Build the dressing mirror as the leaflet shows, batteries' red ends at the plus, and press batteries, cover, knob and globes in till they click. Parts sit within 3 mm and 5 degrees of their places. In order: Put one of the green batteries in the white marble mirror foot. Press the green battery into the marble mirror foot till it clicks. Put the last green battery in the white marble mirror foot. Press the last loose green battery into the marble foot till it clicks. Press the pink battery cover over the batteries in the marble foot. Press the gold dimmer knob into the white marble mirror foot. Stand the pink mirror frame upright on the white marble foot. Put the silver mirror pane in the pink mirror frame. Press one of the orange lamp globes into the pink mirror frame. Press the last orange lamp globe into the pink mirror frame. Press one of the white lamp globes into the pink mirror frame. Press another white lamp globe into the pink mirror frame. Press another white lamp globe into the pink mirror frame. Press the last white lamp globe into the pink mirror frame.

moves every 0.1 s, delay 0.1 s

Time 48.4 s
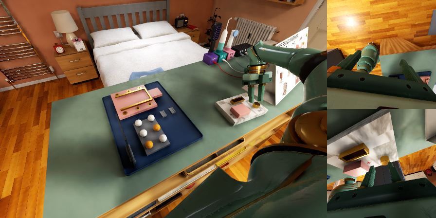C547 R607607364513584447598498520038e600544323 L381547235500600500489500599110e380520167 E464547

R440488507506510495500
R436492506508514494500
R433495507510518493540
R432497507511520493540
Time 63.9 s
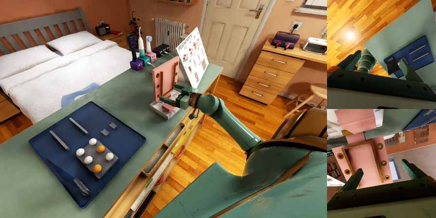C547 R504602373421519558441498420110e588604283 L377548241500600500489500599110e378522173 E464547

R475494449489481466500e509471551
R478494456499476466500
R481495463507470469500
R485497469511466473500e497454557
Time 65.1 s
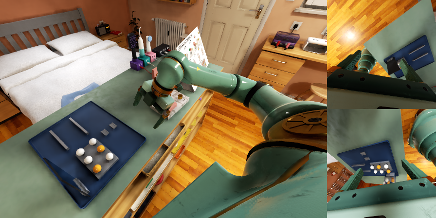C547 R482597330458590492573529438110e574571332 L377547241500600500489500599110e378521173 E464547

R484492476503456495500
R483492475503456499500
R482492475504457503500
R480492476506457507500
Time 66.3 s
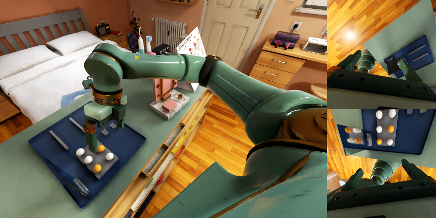C547 R458589303481594473527532591110e534555340 L377547241500600500489500599110e378521173 E464547

R476494483509459513500e474491494
R475494483509459513500e473489493
R472496482509458512500e469488490
R469498480509459512500
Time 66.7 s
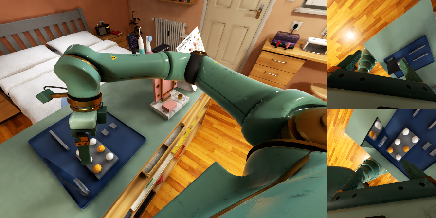C547 R447587296480594473465519592110e522550338 L377547241500600500489500599110e378521173 E464547

R462500479507465511500
R456502478505473509500
R462505482503484506500
R475508489502494503500
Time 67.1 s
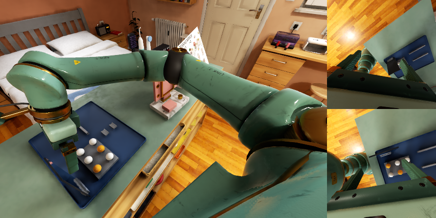C547 R431587288481594472423503563110e507546331 L377547241500600500489500599110e378521173 E464547

R488507495
R496504498
hold
R500501499
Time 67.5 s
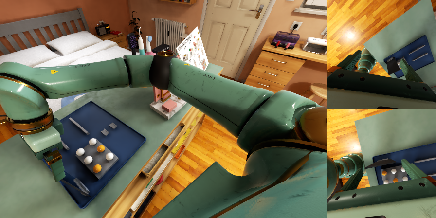C547 R424590285480594473419500559110e501546326 L377547241500600500489500599110e378521173 E464547

hold
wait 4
R501499500
hold
R501500501
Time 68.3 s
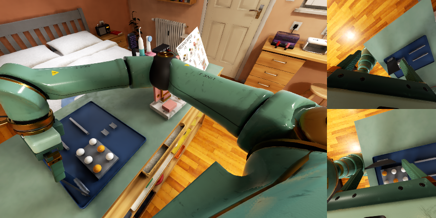C547 R424590285480594473420500559110e501547326 L377547241500600500489500599110e378522173 E464547

R501500500
hold
hold
R501503498499499500500
R501508496
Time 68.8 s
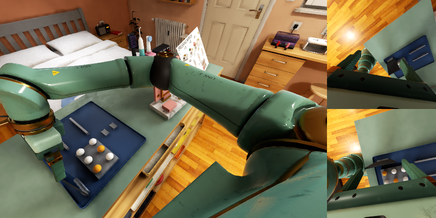C547 R424590285480594473420500559110e501547327 L377547241500600500489500599110e378522173 E464547

R501511496498500501500
R501512496
R501511498
R500509498
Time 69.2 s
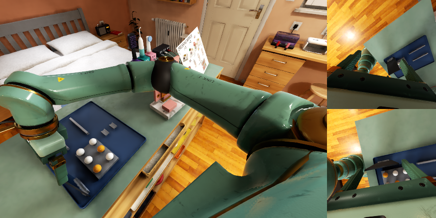C547 R424594284479593471419500559110e502550327 L377547241500600500489500599110e378522173 E464547

R500505499
R500502499
R500500500500500500460
R500500500500500500460
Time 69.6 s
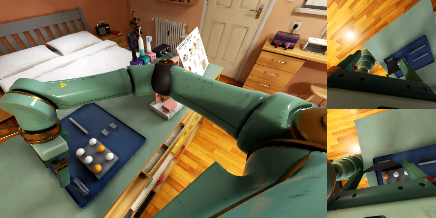C547 R424597283479593471419500559110e502552326 L377547241500600500489500599110e378521173 E464547

R501500500500500500460
R501500500500500500490
R501500500500500500490
R500500500500500500490
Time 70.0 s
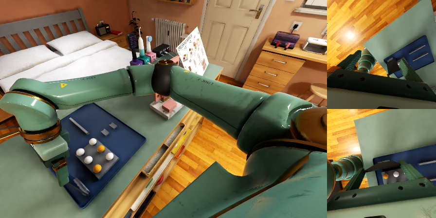C547 R424597283479593471419500559099e502552326 L377547241500600500489500599110e378522173 E464547

hold
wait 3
R500492499
R500483499
R500476500
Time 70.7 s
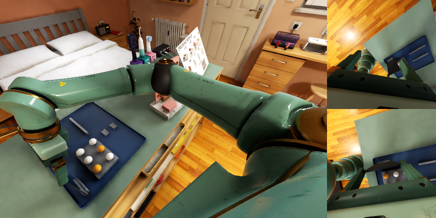C547 R424596283479593471419500559099e502551326 L377547241500600500489500599110e378522173 E464547

R501473501
R512470504
R525467510500501500500e519486515
R538465518501506498500e531486521
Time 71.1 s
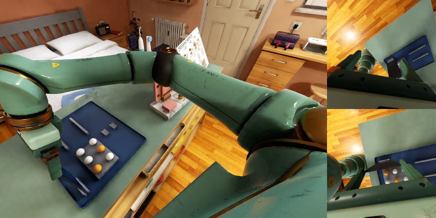C547 R427584284479593471419500559099e503545328 L377548241500600500489500599110e378522173 E464547

R547466525501511497500e540483524
R551468533502518495500e547481524
R552472539502523494500
R549474544502527494500
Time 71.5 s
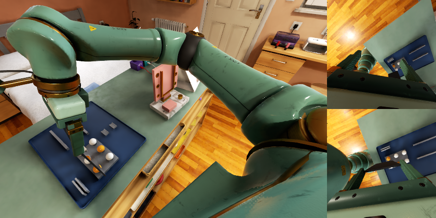C547 R446571295477595477432501574099e518538337 L377547241500600500489500599110e378522173 E464547

R546475548502529495500
R545475550502529496500
R545475551503529497500
R544476552503529498500
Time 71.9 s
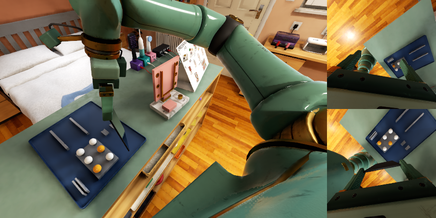C547 R465560315476597489467502594099e539531343 L377548241500600500489500599110e378522173 E464547

R542477554502530499500
R540478556502530500500
R537479558502529500500
R535479560502529501500
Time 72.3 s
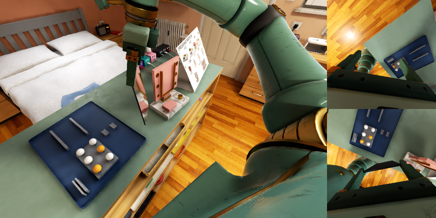C547 R482551337475597502508500600099e559526342 L377547241500600500489500599110e378522173 E464547

R534478563503530502500
R532478562503529504500
R531477562503528504500
R530479563502525504500
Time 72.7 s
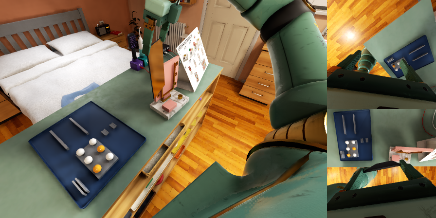C547 R496542361474596515547499588099e571523339 L377547241500600500489500599110e378522173 E464547

R529482563502520504500
R525487560502513503500
R519490554501507501500
R511495540501503500500
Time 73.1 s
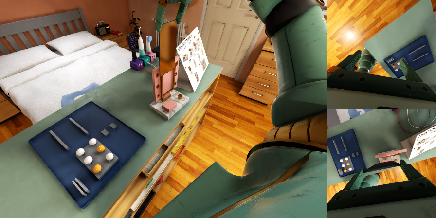C547 R506536386474594522567501574099e572520338 L377547241500600500489500599110e378522173 E464547

R503499525
R500502513
R499502505
R500500502
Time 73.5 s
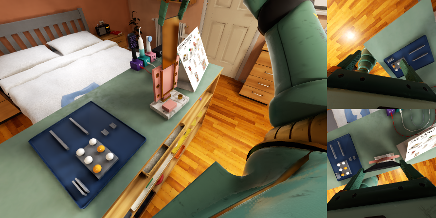C547 R508536395475594523568500573099e567518339 L377548241500600500489500599110e378522173 E464547

R500499500
hold
hold
hold
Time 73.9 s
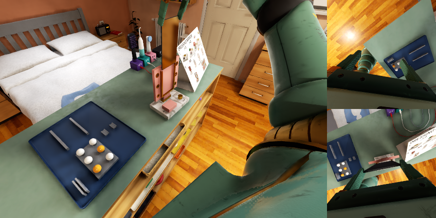C547 R507536395475594523568500573099e566518339 L377547241500600500489500599110e378522173 E464547

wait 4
R497499500501499499500
R495500501502499499500
R496505500502499499500
R499511500
R501514500
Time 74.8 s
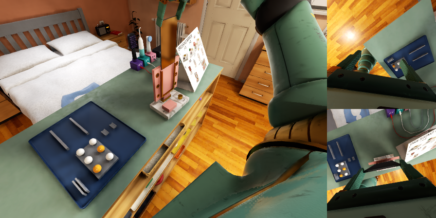C547 R506536396476594525567498574099e565518339 L377548241500600500489500599110e378522173 E464547

R500513500
R500509500
R501505501
hold
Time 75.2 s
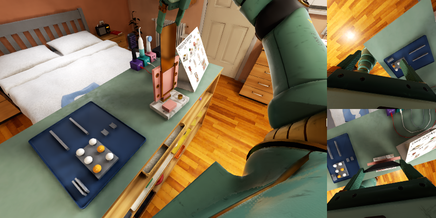C547 R506542396476594525567498574099e567522339 L377547241500600500489500599110e378522173 E464547

R501500500
hold
hold
R500508499
R500518499
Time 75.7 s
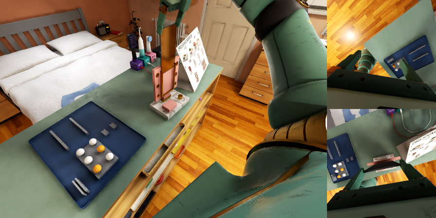C547 R506543396476594525567498574099e567522340 L377548241500600500489500599110e378522173 E464547

R500527500
R500531500
R501534501500500499500
R501535502
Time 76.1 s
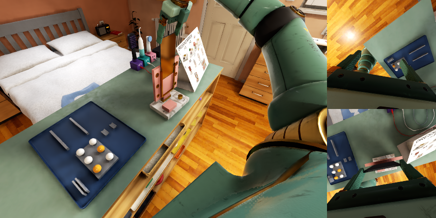C547 R506551396476594525567498574099e570527340 L377547241500600500489500599110e378522173 E464547

R501536501
R502536500
R502531499
R502526499
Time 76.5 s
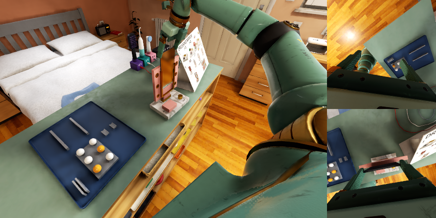C547 R506568396476594524567498574099e572535340 L377547241500600500489500599110e378522173 E464547

R501518499
R501512500
R501506500
hold
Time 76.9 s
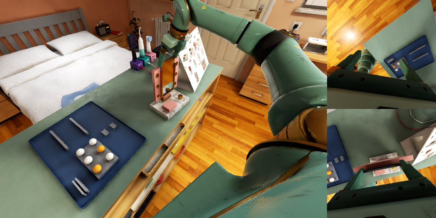C547 R506576396476594524567498574099e574538339 L377547241500600500489500599110e378522173 E464547

hold
hold
R501500501501500499514
hold
hold
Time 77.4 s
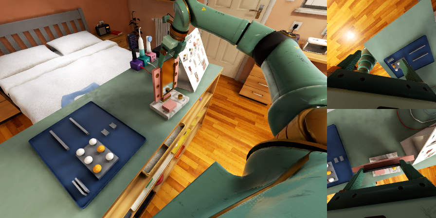C547 R506577396476594524567498574110e574539339 L377548241500600500489500599110e378522173 E464547

R500499499
R501494499
R502486498
R503480492
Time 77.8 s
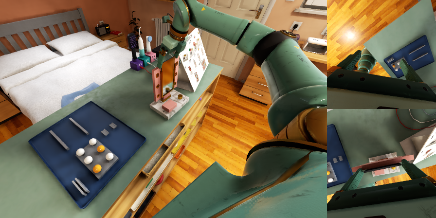C547 R506577396476594525567497574110e574538339 L377548241500600500489500599110e378522173 E464547

R503480482
R498490468497503501500
R488506452494509503500
R478520442489517504500
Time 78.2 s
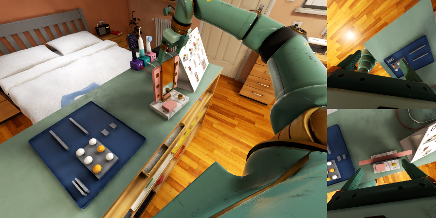C547 R507569389476594524568498573110e577536338 L377547241500600500489500599110e378522173 E464547

R469528440484525505500
R463532445481530506500
R459534450479532505500
R456534455479532504460
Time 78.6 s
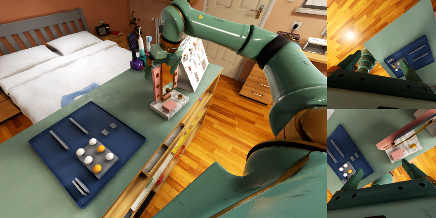C547 R495579366476596514587515547110e576542339 L377547241500600500489500599110e378522173 E464547

R452535457479532503460e460532506
R450535459480533501460e455535503
R449537460480533500470
R448537463480532499500
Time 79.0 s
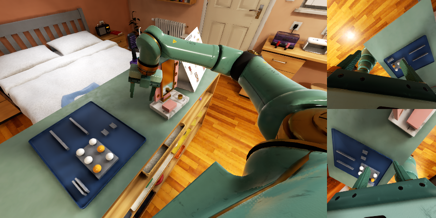C547 R478592350475597499597525503065e559554341 L377547241500600500489500599110e378522173 E464547

R448536465480532497500
R449534467481531496500
R449535467482529495500
R452537468485523496500
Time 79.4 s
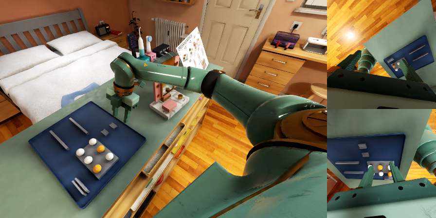C547 R453608333474595481584513448044e539567337 L377547241500600500489500599110e378521173 E464547

R458538468491515497500
R469534474496507499500
R481525484
R491515493
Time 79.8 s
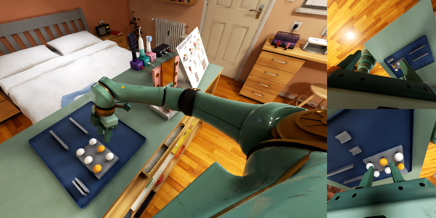C547 R436623320474593473570498429044e522577328 L377547241500600500489500599110e378521173 E464547

R497507498
R499502499
hold
R500500500
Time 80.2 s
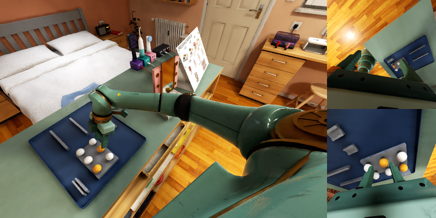C547 R433627319473592473570499428044e520579326 L377547241500600500489500599110e378522173 E464547

hold
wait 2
R500505496500501500500
R500510493
R500513492500500499500
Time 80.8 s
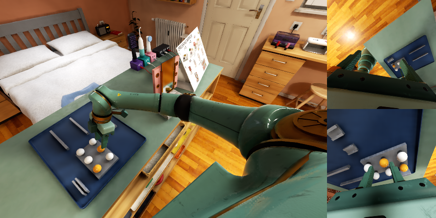C547 R433628318473592473569499428044e520580325 L377547241500600500489500599110e378522173 E464547

R499513494
R498512495
R497508496
R498504498
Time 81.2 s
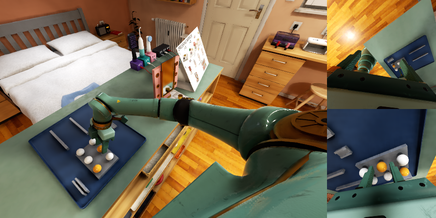C547 R433633316474593473569498428044e519582323 L377547241500600500489500599110e378522173 E464547

hold
hold
R501499500500500500460
R501499500500500500460
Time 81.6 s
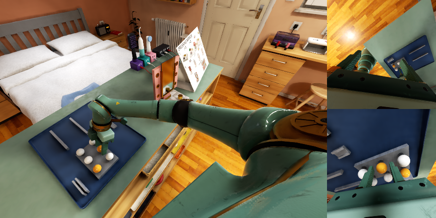C547 R432635315474593473569499428044e519583322 L377547241500600500489500599110e378522173 E464547

R500499500500500500460
R500499500500500500490
R500500499500500500490
R500500499501500501490
hold
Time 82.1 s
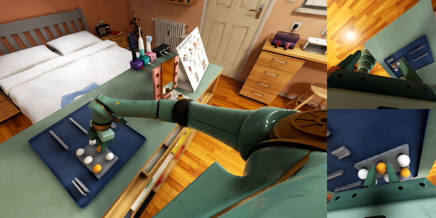C547 R432635315474593473569498428028e519583323 L377547241500600500489500599110e378522173 E464547

R501499500500500500500
hold
hold
R500500500
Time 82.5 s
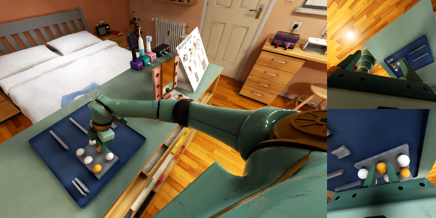C547 R432635315474593473569499428028e519583323 L377547241500600500489500599110e378521173 E464547

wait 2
R500492500
R502483502
R510475509
R521471515
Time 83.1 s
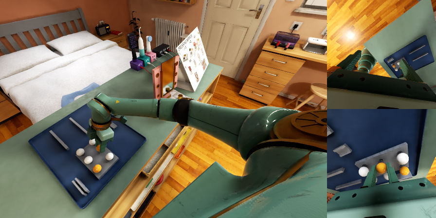C547 R432632315474593474569499428028e519581324 L377547241500600500489500599110e378522173 E464547

R538473522
R552477525
R561483527499499500500
R563488528500498500500
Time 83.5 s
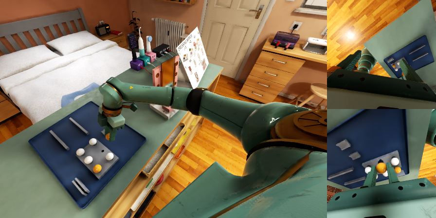C547 R446621324473593474569500428028e533577332 L377547241500600500489500599110e378522173 E464547

R561491531500497500500e555491507
R558492532500497500500
R558495531500497500500
R559496531
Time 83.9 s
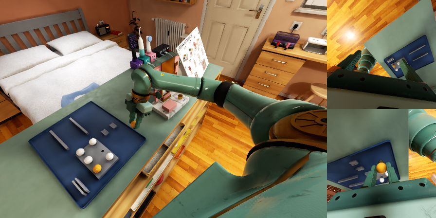C547 R471616336473593473571501430028e556573335 L377547241500600500489500599110e378522173 E464547

R559496531501498500500
R557495533501498502500
R552494534504501509500
R546492536507504519500
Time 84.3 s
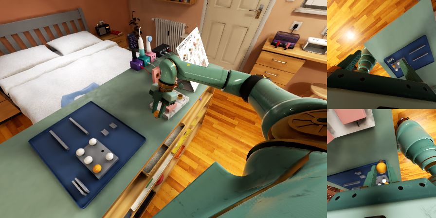C547 R495615349473593474574503432028e576566333 L377547241500600500489500599110e378522173 E464547

R537492533511508529500
R529493532513512536500
R523492530514513537500
R521490531513513536500
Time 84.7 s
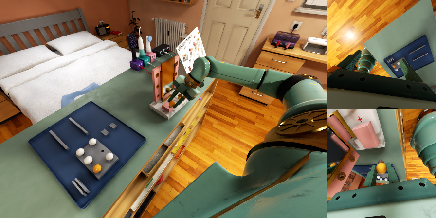C547 R511612363439578490559537428028e598560322 L377547241500600500489500599110e378522173 E464547

R520489534513514536500e517516475
R522489538514515538500e505550468
R523488541515516539500e488574466
R521487542515517540500
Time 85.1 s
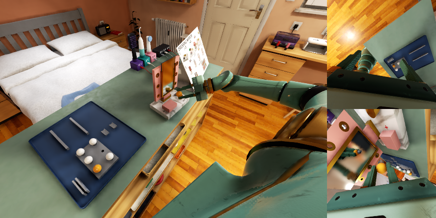C547 R518608375411544512524568430028e607565311 L377547241500600500489500599110e378522173 E464547

R515488542513515536500
R508489542510512531500
R499492536506508521500
R493497526503504511500
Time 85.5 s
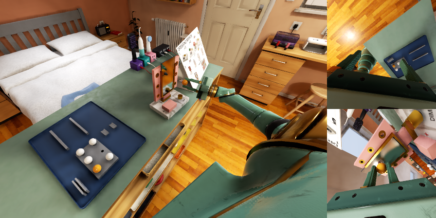C547 R527602394408486537467578448028e591590307 L377547241500600500489500599110e378522173 E464547

R492499515
R495500506
R497500502
hold
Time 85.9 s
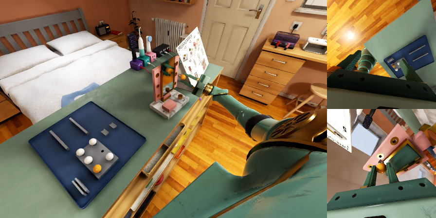C547 R525602402411476539458576451028e581591313 L377547241500600500489500599110e378522173 E464547

hold
hold
hold
R497499503
R494499507499500499500
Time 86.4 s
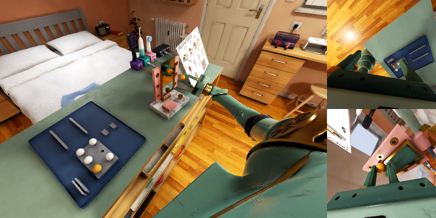C547 R524602402411476539458576451028e580592314 L377547241500600500489500599110e378522173 E464547

R491500509
R491500510499500498500
R491499509499500498500
R492498507
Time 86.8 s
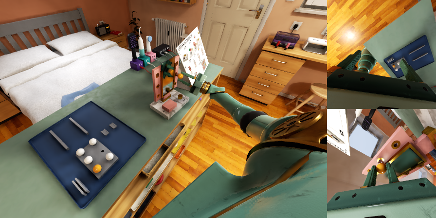C547 R521602406411478539459576450028e577590317 L377547241500600500489500599110e378522173 E464547

R495498504499500499500
R498498501
R502498499501501502500
R504499497502501503500
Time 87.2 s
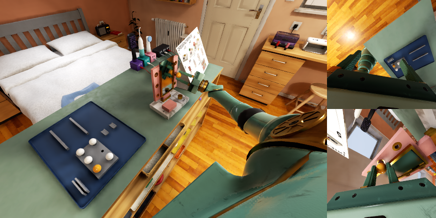C547 R519602407410480539461576449028e575589319 L377547241500600500489500599110e378522173 E464547

R504499497
hold
R501498499
hold
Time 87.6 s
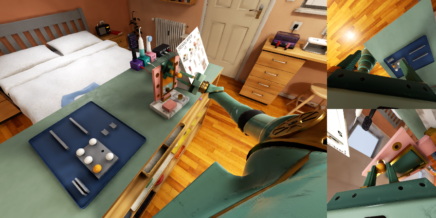C547 R520602406411477540458576451028e576590318 L377547241500600500489500599110e378522173 E464547

hold
hold
R499497502499500500500
R498497504499501499500
R498497504
